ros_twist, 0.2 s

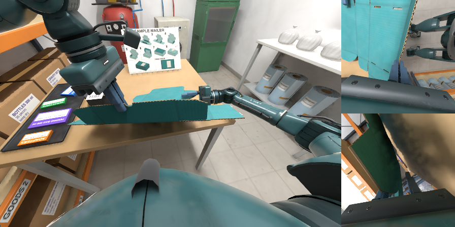R 526 -144 78, 17 97 -15, -41 -7 -91, 39. L 341 79 239, -4 -17 -99, -97 26 0, 2. Base. Camera 109 -12 434, 68 -11 -72, -15 -99 0

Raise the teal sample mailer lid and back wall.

right_twist: {linear: {x: 0.005, y: 0.008, z: 0.001}, angular: {x: 0.01, y: 0.00, z: 0.03}}
right_gripper: {position: 0.000}
left_twist: {linear: {x: 0.000, y: 0.000, z: 0.000}, angular: {x: 0.00, y: 0.00, z: 0.00}}
left_gripper: {position: 0.000}
cmd_vel: {linear: {x: 0.000, y: 0.000}, angular: {z: 0.00}}
